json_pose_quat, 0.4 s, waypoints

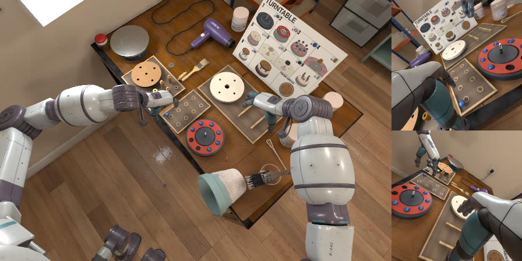R 899 -215 903, 1 0 -100, 38 92 0, 119, tips 21 -14 151, 30 130 153, 6 130 154. L 763 150 812, 0 0 -100, -92 38 0, 59, tips 22 -4 153, 21 -112 155, 8 -54 93. Base. Camera 481 -184 1695, 29 18 -94, 51 -86 -1
{"right": {"position": [0.899, -0.215, 0.903], "rotation": [0.003, 0.194, 0.981, 0.000], "gripper": 0.119, "thumb": [0.021, -0.014, 0.151], "index": [0.030, 0.130, 0.153], "middle": [0.006, 0.130, 0.154]}, "left": {"position": [0.763, 0.150, 0.812], "rotation": [0.001, -0.556, 0.831, -0.001], "gripper": 0.059, "thumb": [0.022, -0.004, 0.153], "index": [0.021, -0.112, 0.155], "middle": [0.008, -0.054, 0.093]}, "base": [0.000, 0.000, 0.000]}

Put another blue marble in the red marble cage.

{"right": {"thumb": [0.022, -0.014, 0.152], "index": [0.030, 0.130, 0.154]}, "left": {"position": [0.763, 0.149, 0.807], "gripper": 0.038, "thumb": [0.023, -0.019, 0.141], "index": [0.023, -0.097, 0.143], "middle": [0.009, -0.054, 0.093]}}
